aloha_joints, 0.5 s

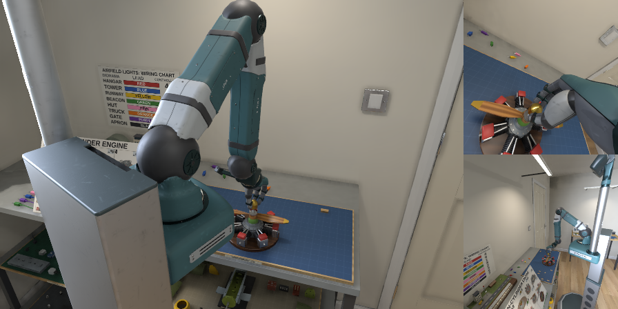R joints -11 48 138 -43 10, 446 93 141, 0 11 -99, 100 4 0, 20, tips 16 28 125, 24 64 126, 7 63 126. Torso joints 838. Base. Camera -278 -458 794, 66 59 -47, 66 -75 -1
[-0.185, 0.833, 2.409, -0.757, 0.178, 0.21, 0.016, 0.028, 0.125, 0.024, 0.064, 0.126, 0.007, 0.063, 0.126, 0.838, 0.000, 0.000, 0.000]

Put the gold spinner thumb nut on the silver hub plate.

[-0.183, 0.864, 2.397, -0.769, 0.196, 0.05, 0.018, 0.042, 0.121, 0.023, 0.056, 0.124, 0.006, 0.057, 0.124, 0.839, 0.000, 0.000, 0.000]
